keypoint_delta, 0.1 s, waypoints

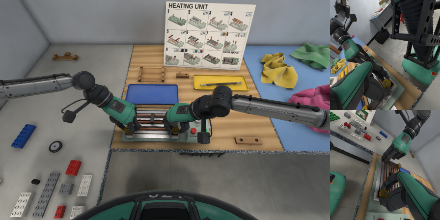R 39 496 254, 0 100 0, -94 1 33, 18, tips 15 30 124, 23 62 125, 6 64 125, -10 42 56, -22 41 51. L -137 496 258, 0 100 0, -94 0 33, 18, tips 15 -29 124, 24 -63 125, 5 -62 125, -10 -42 56, -22 -42 51. Base. Head 0 52. Camera 1362, 0 82 57, 100 0 0

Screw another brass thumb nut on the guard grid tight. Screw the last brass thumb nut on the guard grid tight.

R499500499484501500517501501t502521493i499492498m500491497r500500500l501499500 L500500499519500500484500501t502479493i498513496m500510496r499500500l501501501 B500500500 E500498
